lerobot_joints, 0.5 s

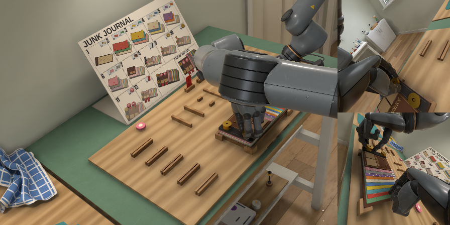R joints 114 70 -121 128 -137 25 -104, 462 -68 847, 13 9 -99, 78 61 16, 0, tips 23 42 81, 24 49 124, 6 43 75, -13 40 67. L joints 99 48 -106 88 -61 101 15, 445 125 873, 0 0 -100, 80 -59 0, 19, tips 18 -28 124, 25 -63 125, 6 -65 125, -14 -43 57. Torso joints 554. Base. Camera 117 865 1581, 49 -63 -61, -84 -52 -14
{"right_j1.pos": 113.8, "right_j2.pos": 70.4, "right_j3.pos": -121.1, "right_j4.pos": 128.3, "right_j5.pos": -136.6, "right_j6.pos": 25.4, "right_j7.pos": -103.7, "right_grip.pos": 0, "right_thumb_x.pos": 23.3, "right_thumb_y.pos": 42.0, "right_thumb_z.pos": 81.2, "right_index_x.pos": 23.6, "right_index_y.pos": 49.1, "right_index_z.pos": 124.4, "right_middle_x.pos": 5.6, "right_middle_y.pos": 43.5, "right_middle_z.pos": 75.1, "right_ring_x.pos": -13.1, "right_ring_y.pos": 39.9, "right_ring_z.pos": 66.8, "left_j1.pos": 99.3, "left_j2.pos": 47.7, "left_j3.pos": -105.6, "left_j4.pos": 88.2, "left_j5.pos": -61.1, "left_j6.pos": 101.3, "left_j7.pos": 14.9, "left_grip.pos": 20, "left_thumb_x.pos": 18.3, "left_thumb_y.pos": -27.9, "left_thumb_z.pos": 124.0, "left_index_x.pos": 24.9, "left_index_y.pos": -62.9, "left_index_z.pos": 124.7, "left_middle_x.pos": 5.6, "left_middle_y.pos": -64.8, "left_middle_z.pos": 124.8, "left_ring_x.pos": -13.5, "left_ring_y.pos": -42.5, "left_ring_z.pos": 56.8, "t1.pos": 554.1, "forward.pos": 0.0, "left.pos": 0.0, "turn_left.pos": 0.0}

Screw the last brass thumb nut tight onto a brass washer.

{"right_j1.pos": 113.8, "right_j2.pos": 70.2, "right_j3.pos": -121.0, "right_j4.pos": 128.3, "right_j5.pos": -136.6, "right_j6.pos": 25.5, "right_j7.pos": -103.6, "right_grip.pos": 0, "right_thumb_x.pos": 23.7, "right_thumb_y.pos": 44.1, "right_thumb_z.pos": 80.3, "right_index_x.pos": 23.7, "right_index_y.pos": 49.5, "right_index_z.pos": 123.5, "right_middle_x.pos": 5.6, "right_middle_y.pos": 43.5, "right_middle_z.pos": 75.0, "right_ring_x.pos": -12.7, "right_ring_y.pos": 40.0, "right_ring_z.pos": 67.6, "left_j1.pos": 104.2, "left_j2.pos": 46.5, "left_j3.pos": -105.7, "left_j4.pos": 97.9, "left_j5.pos": -77.0, "left_j6.pos": 100.7, "left_j7.pos": -8.6, "left_grip.pos": 5, "left_thumb_x.pos": 17.3, "left_thumb_y.pos": -39.9, "left_thumb_z.pos": 121.0, "left_index_x.pos": 25.0, "left_index_y.pos": -58.1, "left_index_z.pos": 123.8, "left_middle_x.pos": 5.6, "left_middle_y.pos": -58.8, "left_middle_z.pos": 122.7, "left_ring_x.pos": -13.5, "left_ring_y.pos": -42.6, "left_ring_z.pos": 56.5, "t1.pos": 553.5, "forward.pos": 0.1, "left.pos": 0.0, "turn_left.pos": 0.0}
